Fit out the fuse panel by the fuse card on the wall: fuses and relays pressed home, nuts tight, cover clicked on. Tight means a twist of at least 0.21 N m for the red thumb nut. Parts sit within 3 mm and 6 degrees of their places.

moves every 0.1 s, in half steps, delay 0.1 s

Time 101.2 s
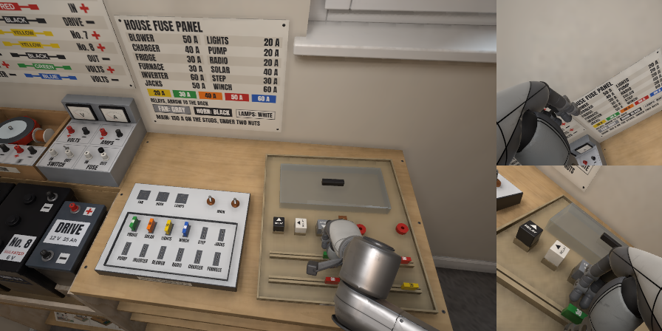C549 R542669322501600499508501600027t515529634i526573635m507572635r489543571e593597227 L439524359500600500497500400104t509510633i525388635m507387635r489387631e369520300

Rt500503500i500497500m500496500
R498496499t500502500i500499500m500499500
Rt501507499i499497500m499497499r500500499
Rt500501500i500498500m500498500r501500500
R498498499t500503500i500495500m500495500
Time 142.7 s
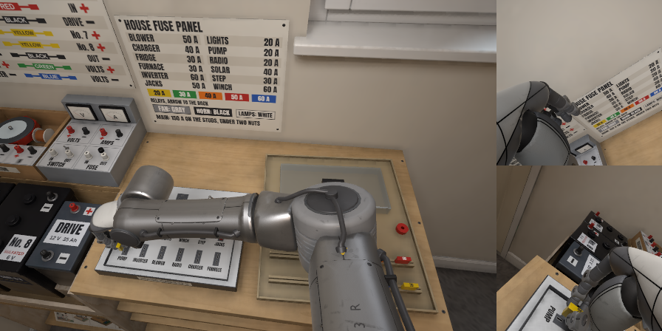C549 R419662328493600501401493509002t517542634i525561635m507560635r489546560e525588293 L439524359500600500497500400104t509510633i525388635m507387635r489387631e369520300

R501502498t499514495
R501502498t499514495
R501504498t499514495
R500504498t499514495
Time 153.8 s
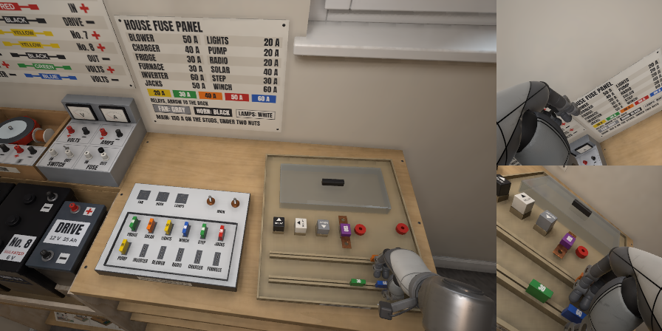C549 R569669305501600500509500600023t515531634i526570635m507570636r489544571e604576210 L440524359500600500497500400104t509510633i525388635m507387635r489387631e369521300

Rt500503500i500496500m500495500r500500501
Ri500497500r500500501
Ri500495500m500495500
Rt500503500i500496500m500495500
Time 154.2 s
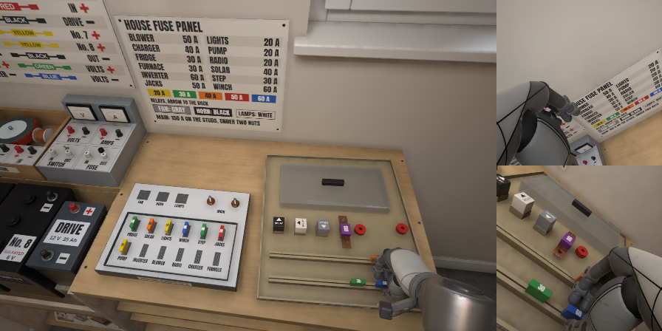C549 R569669305501600500509500600015t516535634i526567635m507565635r489543571e604576210 L440524359500600500497500400104t509510633i525388635m507387635r489387631e369521300

Ri500496500m500495500
Rt500503501i500495500m500495500
Rt500503501m500495500
Rt501504500i500495500m500499500
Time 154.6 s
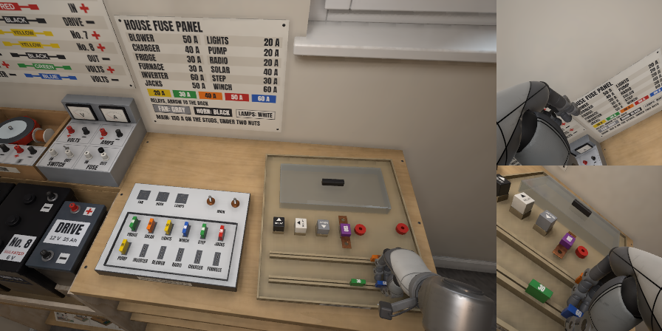C549 R569669305501600500509500600007t516537634i526562635m507560636r489543571e604576210 L440524359500600500497500400104t509510633i525388635m507387635r489387631e369521300

Rt500501499i500495500
Rt501504499i500499500m500497499
Rt501510497i499497498m500494497r500500499
Rt502517495i498495497m500491496r500500497
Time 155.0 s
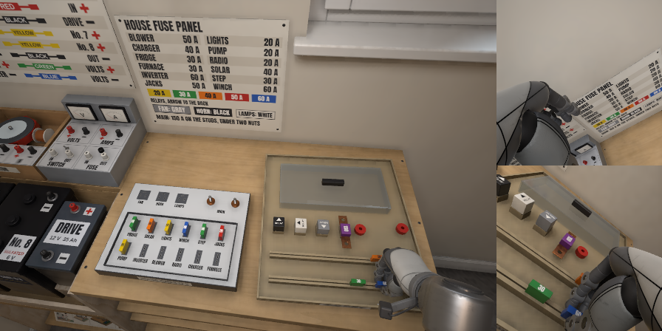C549 R569669305501600500509500600005t516537635i526558636m507559636r489543571e604576210 L439524359500600500497500400104t509510633i525388635m507387635r489387631e369521300

Rt502518494i498493497m499491495
R498496499t502517494r500500497
R498494499t502516494r500500497
R498486499t501516495m499491496r500500497
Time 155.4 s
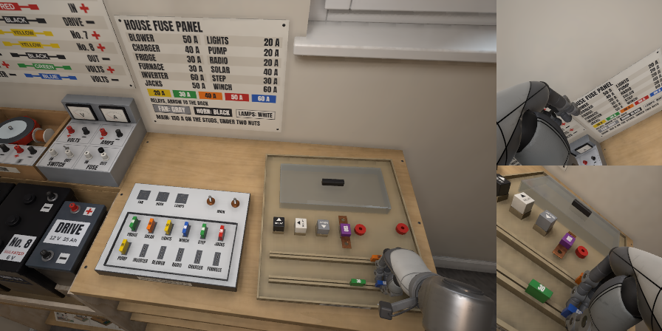C549 R569669305501600500509500600002t517540634i525559635m507558636r489544568e604576210 L440524359500600500497500400104t509510633i525388635m507387635r489387631e369521300

R496476499t501516495r500500497
R492462500500498500500t501516495r500501497
R485450500500494500500t501516495r500501497
R465436501500484500500t501516495i498492497r500501497
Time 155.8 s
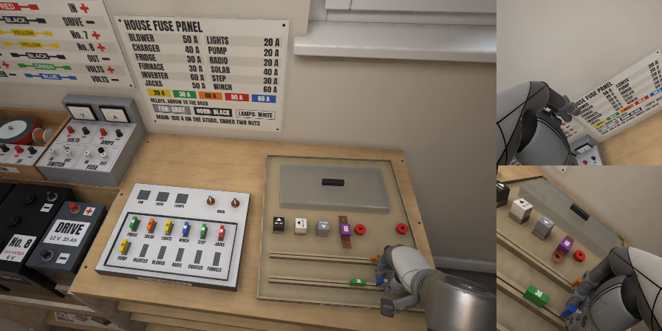C549 R568665305501600500508500600002t517540634i525559635m506558636r489544564e605573210 L440524359500600500497500400104t509510633i525388635m507387635r489387631e369521300

R445434504500476500500t501516495
R434454508500472500500t501516495r500501498e499474535
R431484511498472500500t501516494
R427496512498472500500t501516494r500502499
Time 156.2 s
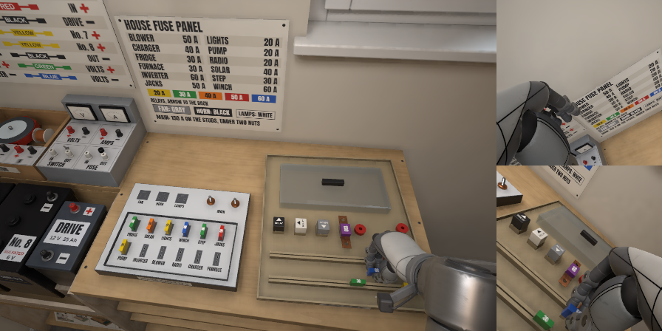C549 R558653306501600500493500600002t517540635i525559635m506558636r489545561e606564214 L439524359500600500497500400104t509510633i525388635m507387635r489387631e369520300

R420498510500472500500t501516494
R412494510500472500500t501516495
R406492511500470500500t500516495
R398494511500470502500t500516495
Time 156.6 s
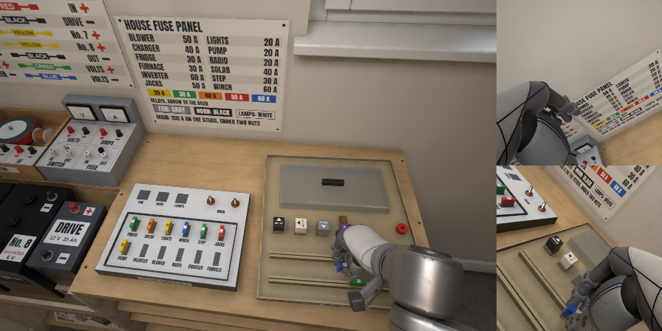C549 R542653309502600500473501596002t517540634i525559635m506558636r489547560e604569222 L440524359500600500497500400104t509510633i525388635m507387635r489387631e369520300

R395498510500470500500t500516495
R394500512500470500500t500516494
R392498515500468500500t500516494e464530577
R390498515500468502500t500516494i499492497
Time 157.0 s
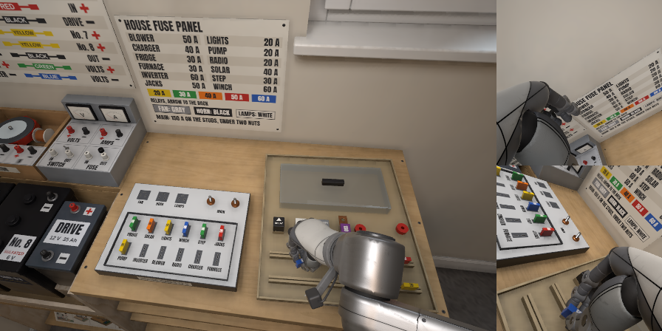C549 R520653312502600500452501588002t517540635i525559635m506558636r489547560e598578235 L439524359500600500497500400104t509510633i525388635m507387635r489387631e369520300

R388496514500470502500t500516495
R390496515500470500500t500516495
R392494515500470500500t500516495
R390494515500470502500t499516494
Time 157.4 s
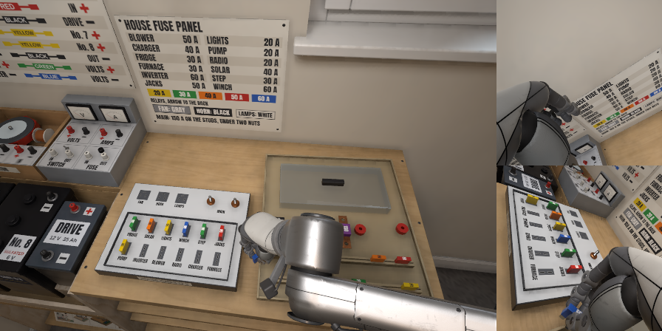C549 R497653316502600500433501574002t517540635i525559635m506558636r489547560e588584252 L440524359500600500497500400104t509510633i525388635m507387635r489387631e369520300

R390494515500470502500t499516494e432506583
R396496514500472500500t499516494
R401498515500472500500t499516495
R404496514500472500500t499515495
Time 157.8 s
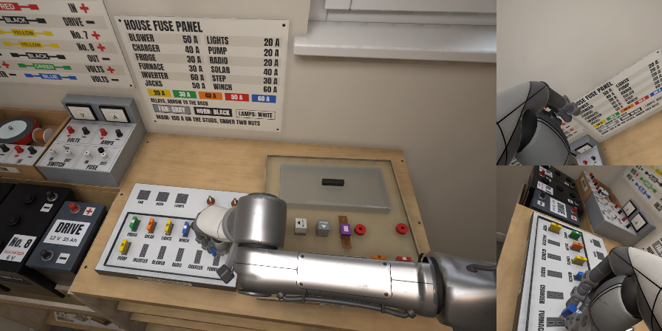C549 R475652319502600500419501558002t517540634i525559635m506558636r489547560e575586268 L439524359500600500497500400104t509510633i525388635m507387635r489387631e369520300

R408494513500474502500t499515495
R412496512500476502500t499516494
R416498511502476501500t499516494
R422498511502476501500t499516495
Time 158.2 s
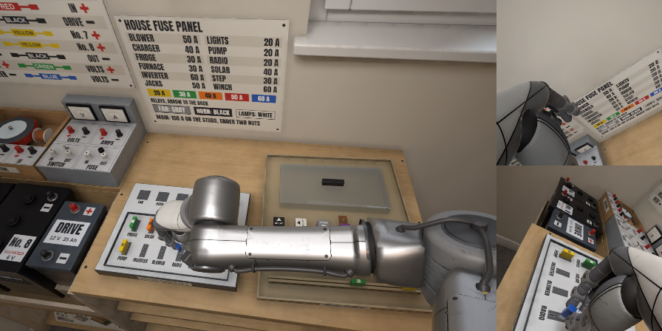C549 R455652322501600500409501541002t517540635i525559635m506558636r489547560e559585281 L439524359500600500497500400104t509510633i525388635m507387635r489387631e369520300

R428500508500478500500t499515495
R434500506500480502500t499515495e435478537
R442504506501480504500t499516494
R451516508500482508500t498516494
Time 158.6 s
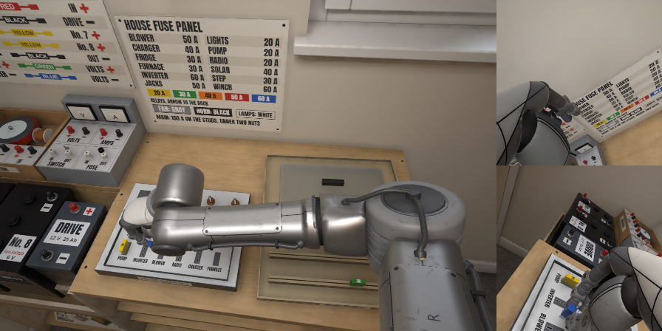C549 R439653325501600501403501525002t517540635i525559635m506558636r489547560e545582290 L439524359500600500497500400104t509510633i525388635m507387635r489387631e369520300

R460528506499484511500t498516495m500492496
R476526504500490508500t498515495
R490522501t498515495
R499518496500500502500t498516494
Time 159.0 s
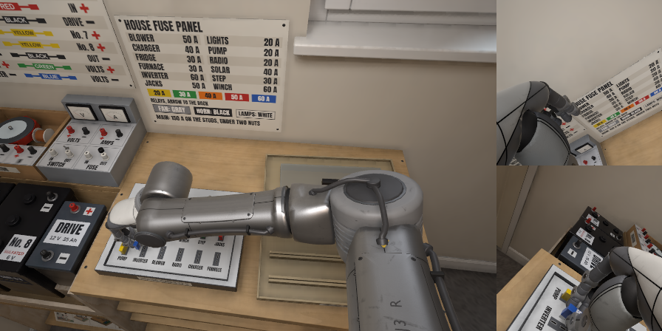C549 R430658327495600500401495514002t517540635i525559635m507558636r489547560e536582293 L439524359500600500497500400104t509510633i525388635m507387635r489387631e369520300

R501514496t498516494
R501510496t498516494
R500506498t498515495
Rt498515495
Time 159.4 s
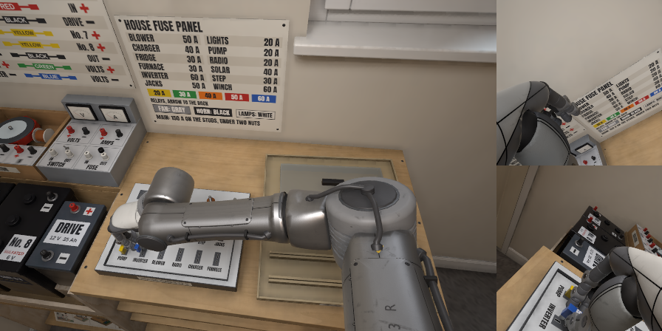C549 R430661326494600500401495514002t517540634i525559635m507558636r489547560e536584293 L439524359500600500497500400104t509510633i525388635m507387635r489387631e369520300

Rt498515495
Rt498516495
Rt498516495
Rt498516495
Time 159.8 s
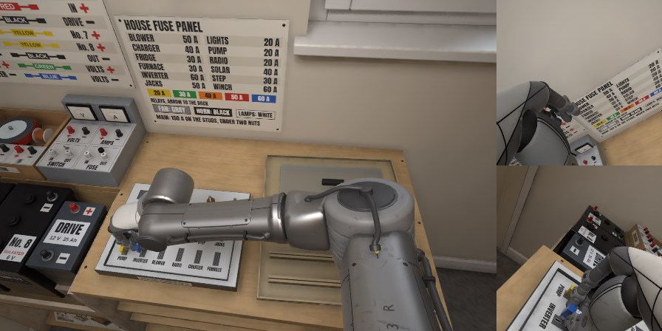C549 R430661327495600500401495514002t517540635i525559635m507558636r489547560e535585293 L439524359500600500497500400104t509510633i525388635m507387635r489387631e369520300

Rt498516494
R501498496t498516494
R503500495t498515494
Rt498515495
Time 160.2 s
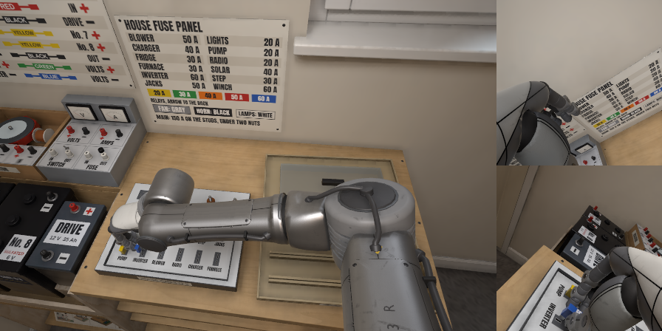C549 R430661327495600500401495514002t517540634i525559635m507558636r489547560e535585292 L439524359500600500497500400104t509510633i525388635m507387635r489387631e369520300

Rt498515495
Rt498515495
Rt498516495
R499498496502496500500t498516495
R499498496504492499500t497516495
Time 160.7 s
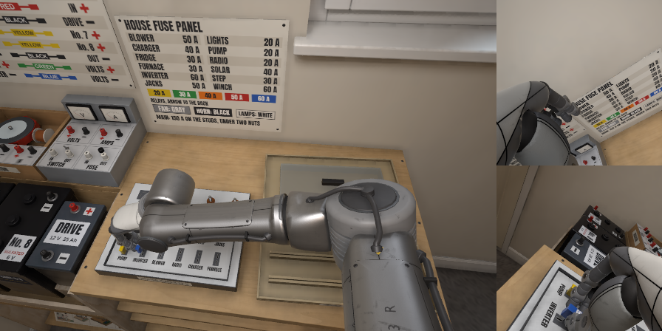C549 R430662326495600500401495514002t517540634i525559635m507558636r489547560e536585292 L439524359500600500497500400104t509510633i525388635m507387635r489387631e369520300

R499500496504492501500t497515494
R499500496504492501500t497515494
R501498496504494499500t497515494
R501498496t497515495
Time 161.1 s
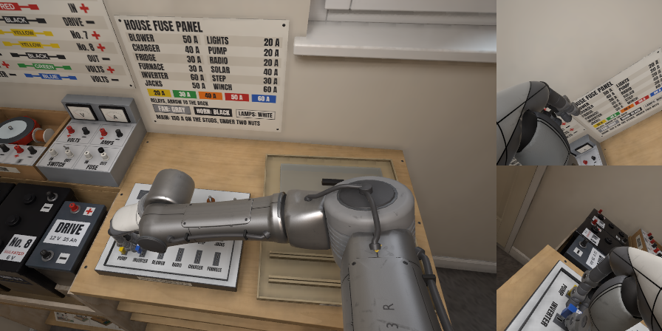C549 R430662326494600503400494508002t517540634i525559635m507558636r489547560e535584293 L439524359500600500497500400104t509510633i525388635m507387635r489387631e369520300

R499502496t497515495
R499504496t497515495
R501504498t497516495
R501502498t497516495
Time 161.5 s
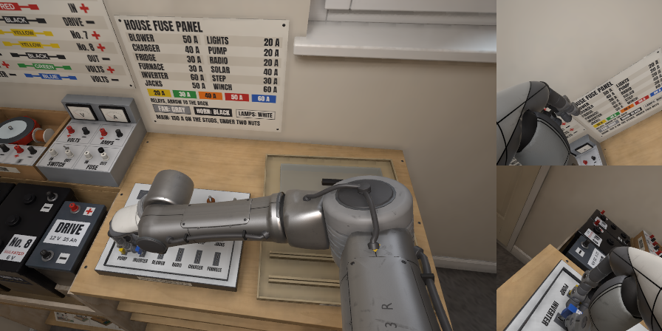C549 R430663326495600503400495506002t517540634i525559635m507558636r489547560e535584293 L439524359500600500497500400104t509510633i525388635m507387635r489387631e369520300

R501502496t497515495
R501502496t497515495
R501504498t497515495
R500504498t497515495
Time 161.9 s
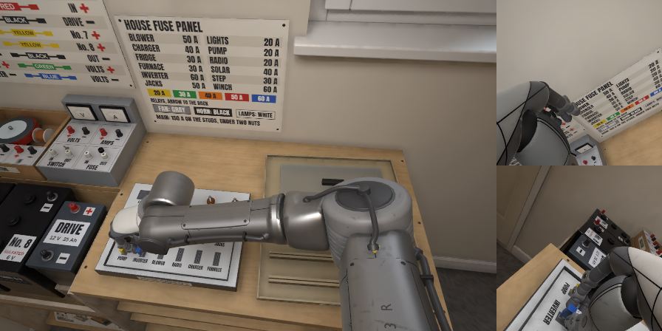C549 R430663326495600503400495507002t517540634i525559635m507558636r489547560e535585293 L439524359500600500497500400104t509510633i525388635m507387635r489387631e369520300

R500504498t497515495
Rt497515495
Rt497515495
Rt497515495
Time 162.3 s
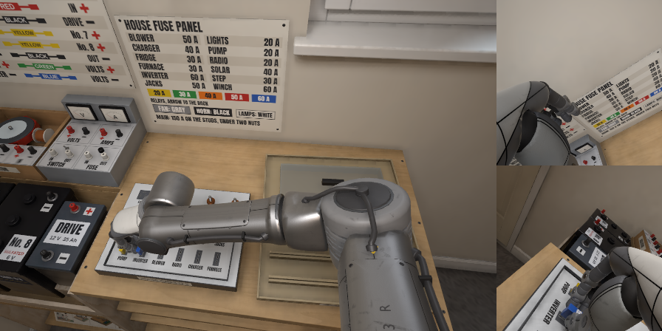C549 R430664326495600503400495507002t517540634i525559635m507558636r489547560e534585293 L439524359500600500497500400104t509510633i525388635m507387635r489387631e369520300

Rt497515495
R501502496t498523491i498489495m499488494
R501506496t499529487i497486494m499486492
R501508496t499530487m498485492
R501510496t499530487m497486492
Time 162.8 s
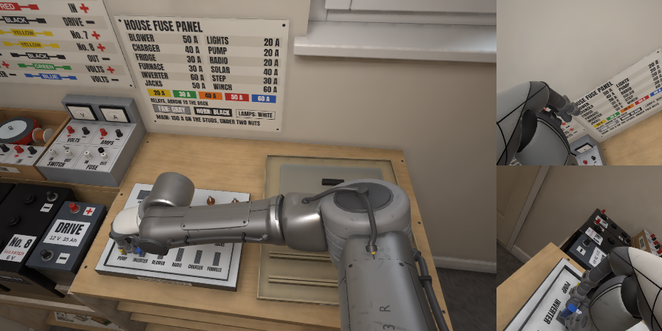C549 R430664326495600504400495507001t517540634i526558635m509557635r489547560e534585293 L439524359500600500497500400104t509510633i525388635m507387635r489387631e369520300

R501510496t499530487i497486494
R501510498t499530487m500485492
R501512498t499530487
R502514500t499530487
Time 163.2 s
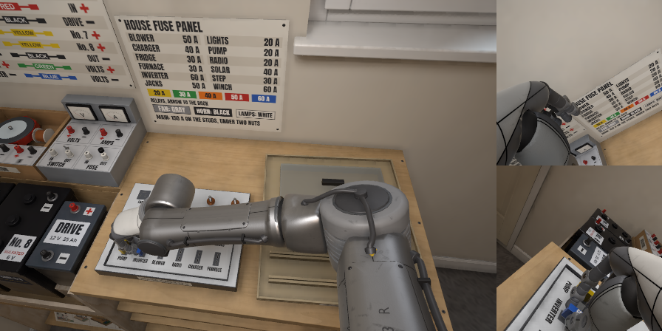C549 R430665326495600504400494506001t517540634i526558635m501556635r489547560e534586292 L439524359500600500497500400104t509510633i525388635m507387635r489387631e369520300

R502514500t499530487
R502514500t498530487m504485492
R501514498t498530487
R501516496t498530487
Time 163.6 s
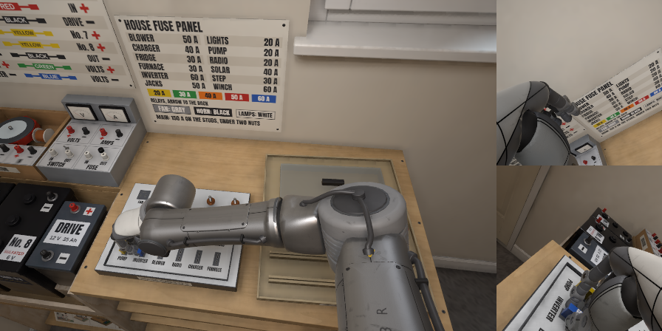C549 R430666326495600504400494506001t517540634i526558635m505557635r489547560e534586292 L439524359500600500497500400104t509510633i525388635m507387635r489387631e369520300

R501518496t498529487m499486493
Rt504531486m498485492
Rt504531486
Rt504531486
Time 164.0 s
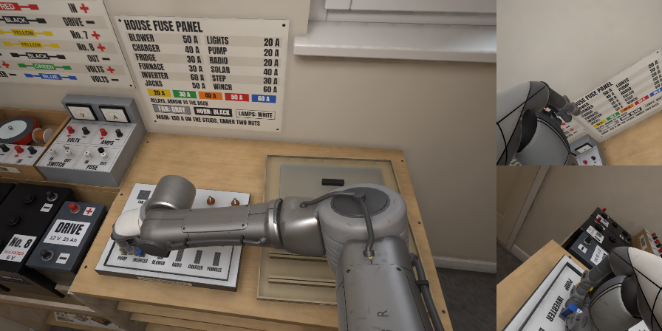C549 R430666326494600504400494507001t517540634i526558635m505557636r489547560e533586292 L439524359500600500497500400104t509510633i525388635m507387635r489387631e369520300

Rt504531486
R501514496t503527488i496488495m502487493
R501510498t503525490i497490496m502488494
R501506496t502523491m501489494
R501500496t502521492i498491496
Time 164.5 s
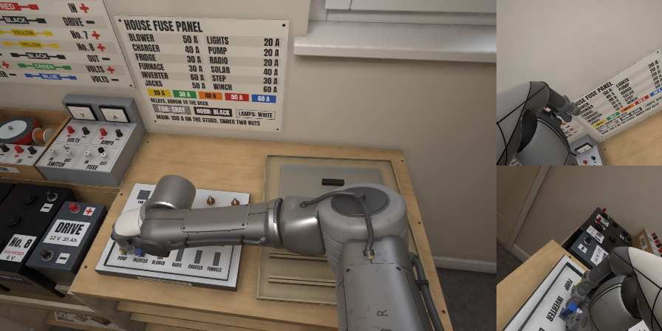C549 R430666326495600504400494507001t517541634i525559635m508557636r489547560e534586292 L439524359500600500497500400104t509510633i525388635m507387635r489387631e369520300

R500496494t502520492m498489494
R500494494t502519493
R500492494t502519493i498491497
Rt502518494m499490495
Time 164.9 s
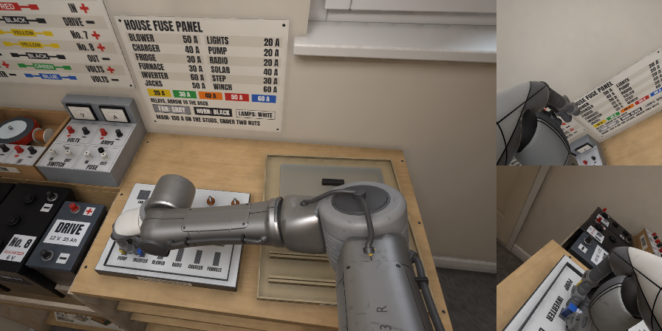C549 R430666326495600503400495507002t517540634i525559635m507558636r489547560e534586292 L439524359500600500497500400104t509510633i525388635m507387635r489387631e369520300

Rt502518494i499492497
Rt503518494
Rt503518494
Rt501509497i499496498m500495497
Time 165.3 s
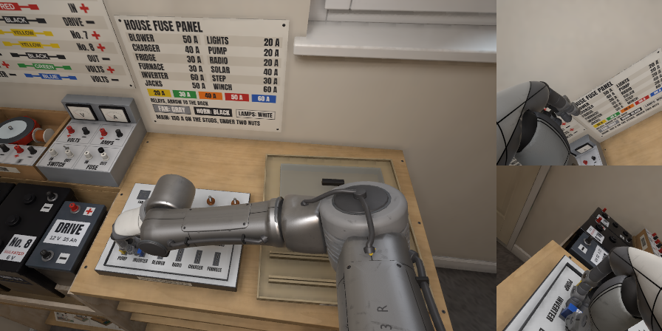C549 R430666326495600503400495507003t517540635i526560635m506558636r489547560e534586292 L439524359500600500497500400104t509510633i525388635m507387635r489387631e369520300

R499496496t500499500i499500500m500499500
Rm500501500
R499494496i500501500
R501492496t500500499i500501500m500501500
R500486498i500501500m500501500
R500480500t499496500i500505500m500505500
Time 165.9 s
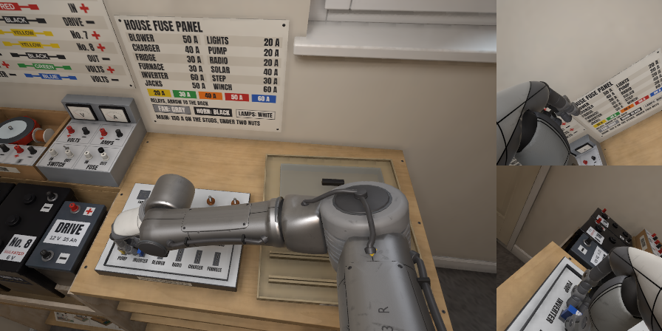C549 R430665326495600503400495507007t516538634i525562636m506560637r489547560e534586292 L439524359500600500497500400104t509510633i525388635m507387635r489387631e369520300

R501472498t499493500i500508500m500510499r500498505
R503468495t499493500i500507500m500508499
R501466498t500497500i500503500r500499506
R500472498t500501500m501501500r500499506
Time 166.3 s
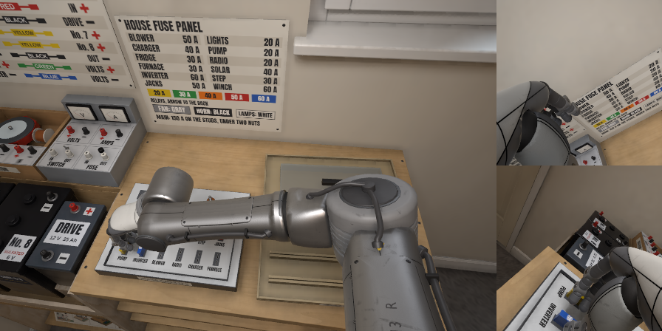C549 R430659326495600504400495507022t515531634i525569636m506569636r489545565e536583293 L439524359500600500497500400104t509510633i525388635m507387635r489387631e369520300

Rr500499505
Rr500499504
Rr500499502
hold
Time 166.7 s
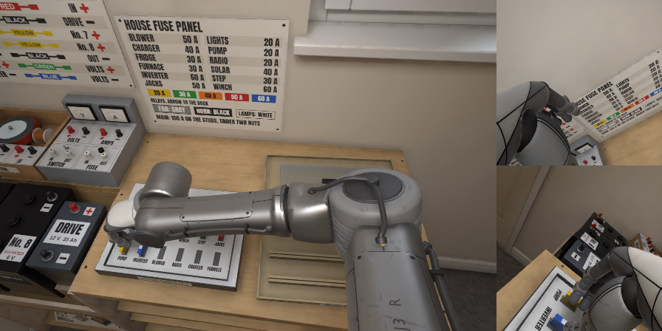C549 R430657326495600503400495507020t516532634i525568636m507569636r489544571e536581294 L439524359500600500497500400104t509510633i525388635m507387635r489387631e369520300

R505496497500502500500t500499500i500501500m500501500
R512492497500506498500
R526488496497514495500t500497500i500503500m500503500
R542482496496524493500t500497500i500503500
R557482496496530493500
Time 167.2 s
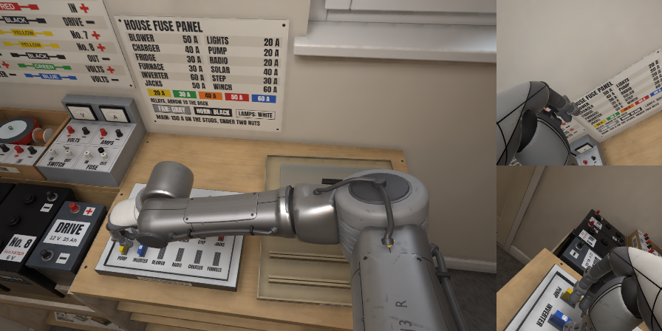C549 R433656326497600503401497512022t515531634i525570636m507570636r489543571e539581293 L439524359500600500497500400104t509510633i525388635m507387635r489387631e369520300

R567490495497532497500
R575496493500532498500
R581498494500530498500e566512461
R587498492500530498500
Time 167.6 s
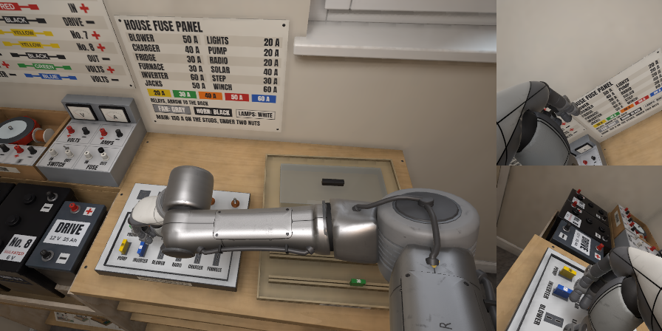C549 R447653326500600501406500534027t515529634i525572636m507572636r489543571e551584286 L439524359500600500497500400104t509510633i525388635m507387635r489387631e369520300

R591500492500530498500
R594500489500530500500
R598498490500530500500
R605498490500530498500
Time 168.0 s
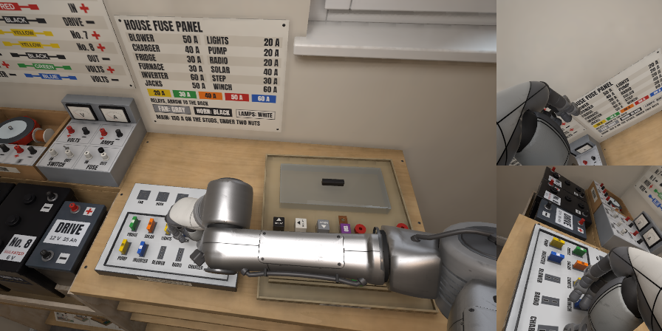C549 R466653324501600501416500554027t515529634i525572636m507572636r489543571e567587275 L439524359500600500497500400104t509510633i525388635m507387635r489387631e369520300

R608500493500530498500e565488440
R608500495500530500500
R610500495500530500500
R612500492500530498500
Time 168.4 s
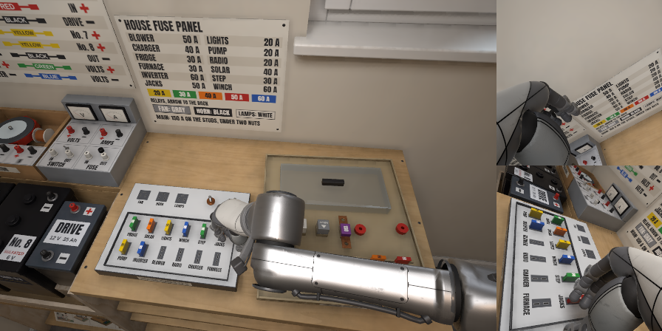C549 R489653323501600500430500572027t515529634i525572636m507572636r489543571e582585261 L439524359500600500497500400104t509510633i525388635m507387635r489387631e369520300

R613500490500528498500
R611500489500528500500e546468437
R611502490500528500500
R608502493501526498500
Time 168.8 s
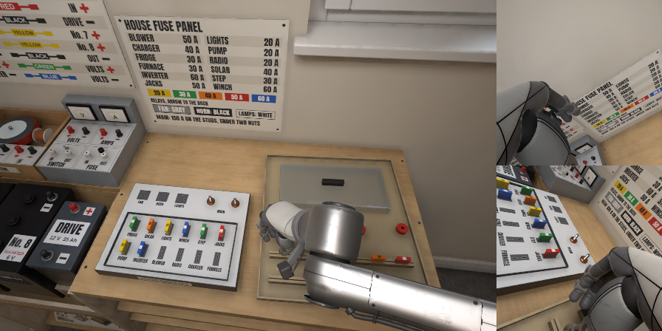C549 R513653322501600500447501585027t515529634i525572636m507572636r489543571e593580245 L440524359500600500497500400104t509510633i525388635m507387635r489387631e369520300

R606502494500526498500
R602500495500526500500
R598500496502526500500
R594502495501524498500
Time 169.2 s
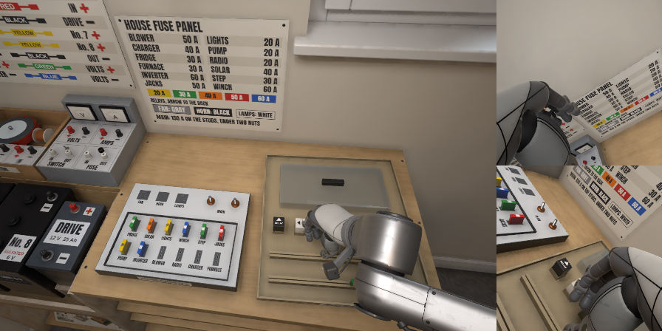C549 R536654321500600500465501594027t515529634i525572636m507572636r489543571e600573233 L440524359500600500497500400104t509510633i525388635m507387635r489387631e369520300

R594502495500524498500
R589502494500522500500
R585502493500522500500e509476477
R579500492500520498500
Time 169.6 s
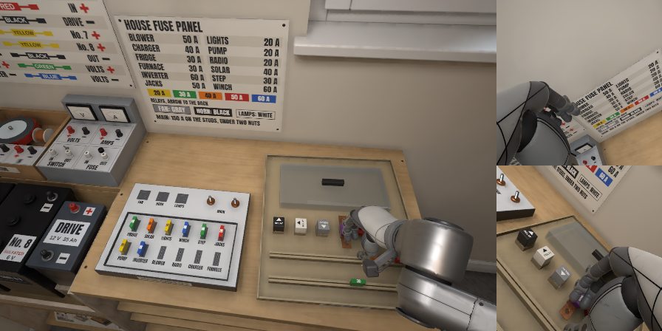C549 R556655320500600500481500598027t515529634i525572636m507572636r489543571e603568225 L440524359500600500497500400104t509510633i525388635m507387635r489387631e369520300

R574500492501520498500
R564502492502518500500
R558504494500518500500
R552514495500516498500
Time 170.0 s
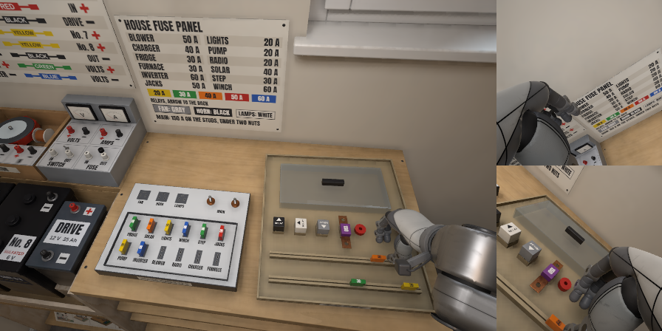C549 R572655319501600500496500600027t515529634i525572636m507572636r489543571e605564220 L439524359500600500497500400104t509510633i525388635m507387635r489387631e369520300

R550530495500516498500
R536538497502512500500
R520540497
R505536497500502498500
